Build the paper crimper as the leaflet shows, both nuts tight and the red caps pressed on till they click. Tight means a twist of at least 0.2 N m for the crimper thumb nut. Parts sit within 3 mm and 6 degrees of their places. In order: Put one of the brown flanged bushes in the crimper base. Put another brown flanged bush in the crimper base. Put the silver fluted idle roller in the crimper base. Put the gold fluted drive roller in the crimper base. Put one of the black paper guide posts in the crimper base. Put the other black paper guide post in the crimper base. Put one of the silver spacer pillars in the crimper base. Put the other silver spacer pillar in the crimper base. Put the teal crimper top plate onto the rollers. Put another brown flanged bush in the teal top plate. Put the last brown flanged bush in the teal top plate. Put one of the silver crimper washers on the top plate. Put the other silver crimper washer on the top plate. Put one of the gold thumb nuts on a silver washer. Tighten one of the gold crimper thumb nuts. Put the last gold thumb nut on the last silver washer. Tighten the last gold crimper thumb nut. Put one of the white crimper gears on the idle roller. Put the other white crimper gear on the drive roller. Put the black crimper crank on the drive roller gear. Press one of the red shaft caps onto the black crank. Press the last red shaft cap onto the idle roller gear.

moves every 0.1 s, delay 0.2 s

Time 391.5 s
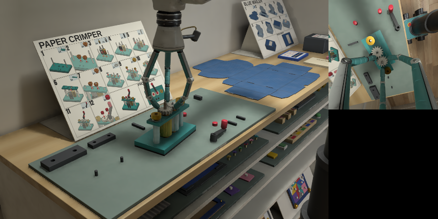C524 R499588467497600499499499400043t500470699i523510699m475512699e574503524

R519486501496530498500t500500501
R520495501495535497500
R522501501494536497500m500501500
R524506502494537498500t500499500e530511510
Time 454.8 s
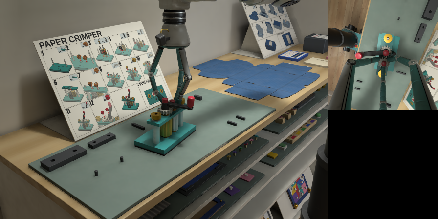C524 R505592474498599488442509581031t500481699i517510700m478512699e587524522

Rm498501501
Rm501500500
Rm505498499
Rm507497499
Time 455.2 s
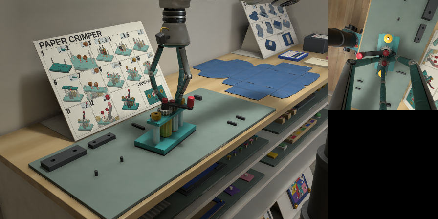C524 R505591473498599488442509581032t500481699i517509700m476513701e587524522

Rm506497499
R500499499t500503500i497499500m502499500
Rt500505500i495498500m505497500
Rt500505500i495498500
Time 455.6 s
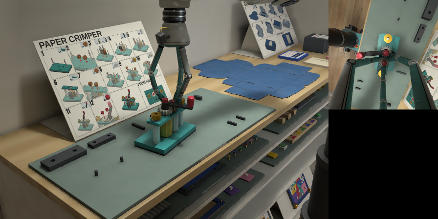C524 R505591474498599488442509581026t500481699i517509700m482510700e587524522

Rt500505500i495497500m505497500
Rt500505500i495497500m505497500
Rt500505500i495497500m501499500
Rt500505500i500500499
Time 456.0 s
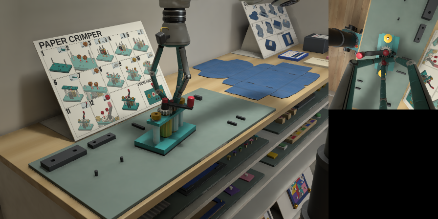C524 R505591474498599488442509581014t500488699i511506700m486508700e587524523

Rt500502499i496498498m505498498
Rt500505498i491495496m511494496
Rt500506497i487493496m514492495
hold
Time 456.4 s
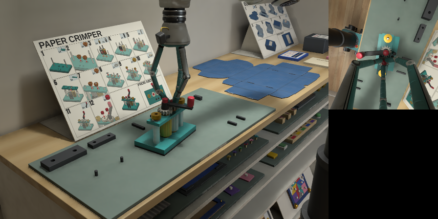C524 R505591474498599488442509581012t500490699i511506700m487507700e587524523

Rt500507498i488495496
Rt500505498i489497496m513495495
Rt500503499i492499497m511496496
Ri492500498
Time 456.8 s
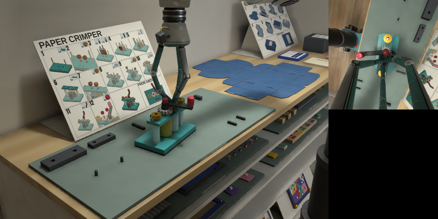C524 R505591474498599488442509581006t500493698i508503699m488506699e587524523

hold
Rm511495496
R500501499
R500503499i491500497
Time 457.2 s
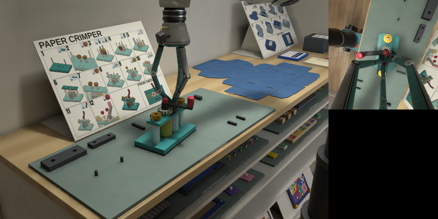C524 R505591474498599488442509581006t500493698i508503699m489506699e587524523

R501504499
R501505499
R501505499t500502500m511494496
R500505499i491501498
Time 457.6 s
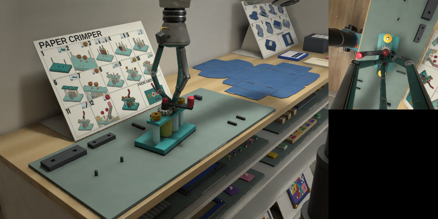C524 R505591474498599488442508581006t500493698i508503698m488506699e587524523

R500499499
hold
hold
hold
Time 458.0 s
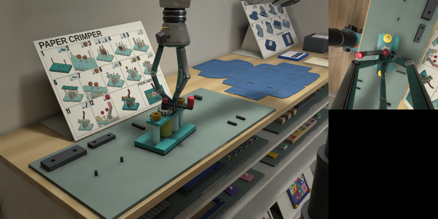C524 R505591474498599488442509581006t500493698i508504698m488506699e587524523

Rm512494495
hold
R501501498m513495495
R501502499
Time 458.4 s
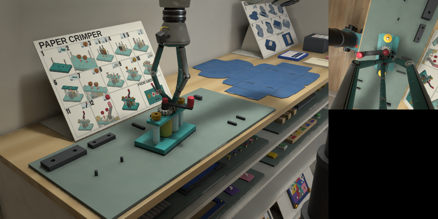C524 R505591474498599488442509581006t500493698i508504699m488505699e587524523

R501504499
R500506499
R500506499i492500498
hold
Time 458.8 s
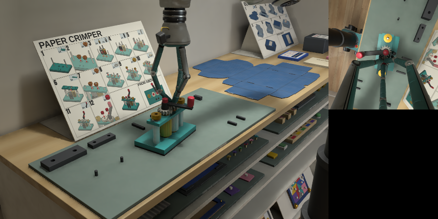C524 R505591474498599488442508581006t500493698i508504698m488506699e587524523

hold
hold
R500499499500500500500
hold
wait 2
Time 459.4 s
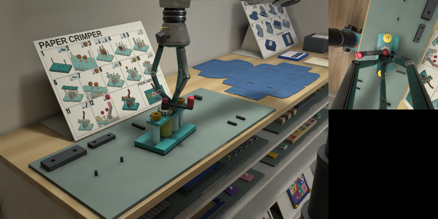C524 R505591474498599488442508581006t500493698i508504698m488506699e587524523

R500499498
hold
hold
hold
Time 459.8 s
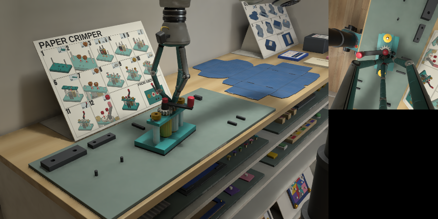C524 R505591474498599488442509581006t500493698i508504699m489506699e587524523

Rm513496495
R501502499t500501500i496500499m507498498
R501505499t500499500i499500500m500499500
R502507499500500499500i501501500m499500500
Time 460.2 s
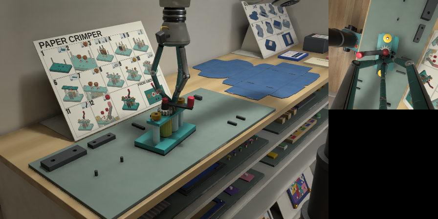C524 R505591474498599488442508581006t500493698i508504699m489506699e587524523

Rt500498500i502501500m499500500
Rt500497500i502502500m499501499
Rt500496501i503503501m498501500
Rt500489502i508506502m494504500
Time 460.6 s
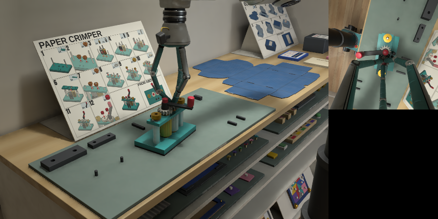C524 R505592474498599488442509581009t500493698i509504698m487507699e587524522

Rt500486502i509507502m495504500
Rt500488502i510508503m498502501
Rt500498500m500500501
R500499498501499500500t500502500m500501502
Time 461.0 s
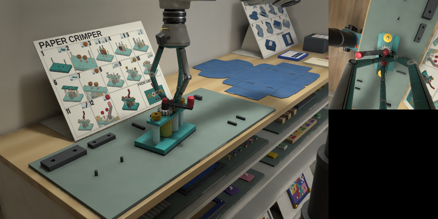C524 R505592474498599488442509581025t500480700i516509699m483509698e588524522

R500496497502499500500
R500494497505499499500i500500501
R499492496510500498500i498498500m499501501
R498493496511500498500i497497499
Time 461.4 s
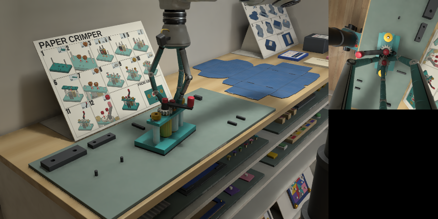C524 R505592474498599489441508581028t500481700i520512700m484509700e587524522

Ri497498499m500500499
R499497498
hold
hold
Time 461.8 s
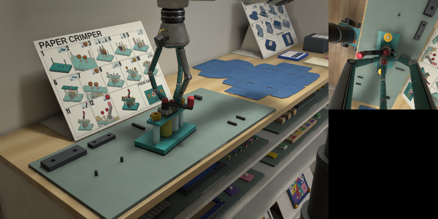C524 R505590474500600499441501581026t500481700i517510700m483510700e582523521

hold
R500496500t500503500i497498500m501499501
R499494501t500505500i495497500m503498501
R499494501t500505500m504498500
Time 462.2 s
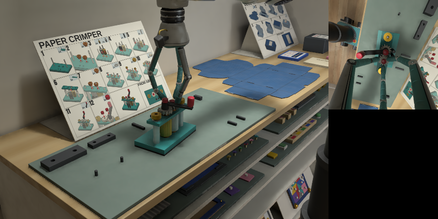C524 R505590474500600499441501581025t500481700i516509700m483510699e582523521

Rt500505500i495497500m505497500
Rt500505500i495497500m505497500
Rt500505500i495497500m504497500
Rt500505500i495497500m505497500
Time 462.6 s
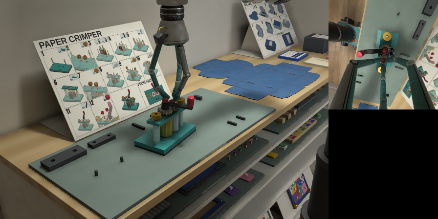C524 R505589475500600499441501581011t500488700i510506700m489507700e582522521

Rt500505500i495497500m505497500
Rt500505500i495497500m505497500
Rt500505500m505497500
R500500498t500505498i493496497m507496497
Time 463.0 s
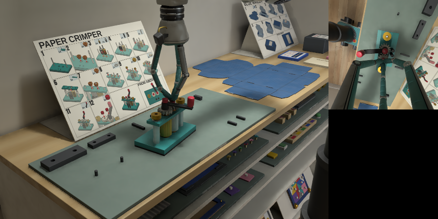C524 R505589475500600499441501581000t500494700i505503701m494503700e582522521

R499502497t500510496i487492494m513493494
R499504496t500510496
R499506497t500511496i487492494
R500507498m512493495
hold
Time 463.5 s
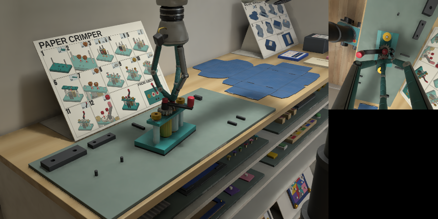C524 R504589474500600499441501581000t500495700i504503700m495503700e582522521

hold
R500505498
hold
hold
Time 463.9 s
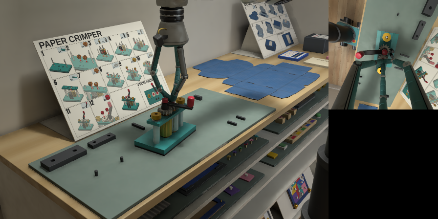C524 R504590474500600500441500581000t500495700i504502700m495502700e582523521

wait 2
R500495499t500506497i492495496m509496496
R501488499t500489500i508504500m493505500
R501477499t500470500i526514500m476514500
R501466498t500472501i531518500m470518500
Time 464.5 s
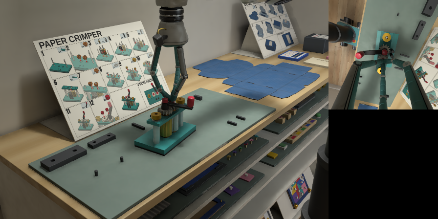C524 R504589474500600499441501581000t500495699i504503700m495503700e581522521

R500457498t500476500
R499452499e493468510
R499449499e491457512
R500449498t500498500e492457511
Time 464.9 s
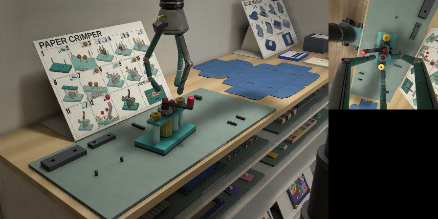C524 R504578474500600499441501581065t500462700i534520700m466520699e580516522

R500456498e494460509
R500466498e497464508
R500478499e499474506
Re500486503
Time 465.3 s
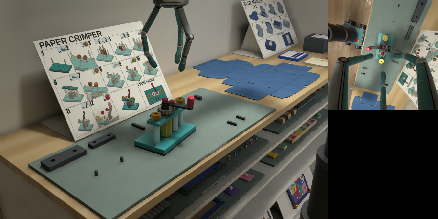C524 R504563474500600500441500581070t500459700i536521699m464521699e577503526

hold
hold
hold
hold
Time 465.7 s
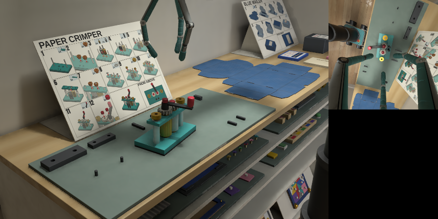C524 R504559474500600499441501581070t500459700i536521699m464521699e577499526

hold
hold
hold
hold
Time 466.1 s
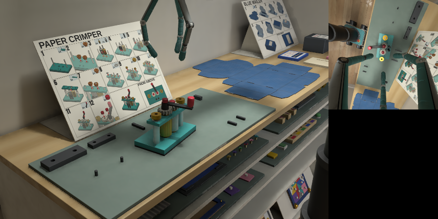C524 R504559474500600499441501581070t500459700i536521699m464521699e577499526

hold
hold
hold
hold
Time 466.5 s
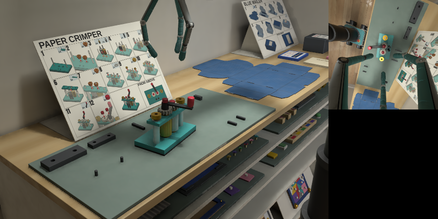C524 R504559474500600499441501581070t500459700i536521699m464521699e577499526

done
